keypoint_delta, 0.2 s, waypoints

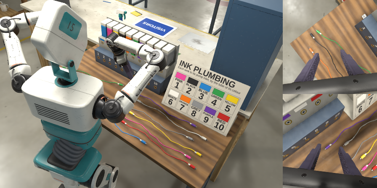R -33 919 1150, 37 93 3, 10 -1 -100, 55. L -407 840 1307, -8 98 17, 92 0 40, 66. Base. Camera 1071, 2 69 73, 100 -3 0

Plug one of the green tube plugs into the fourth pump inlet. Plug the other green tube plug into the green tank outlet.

R485505510501500496499500504 L484521508483498512501498496 B500500500
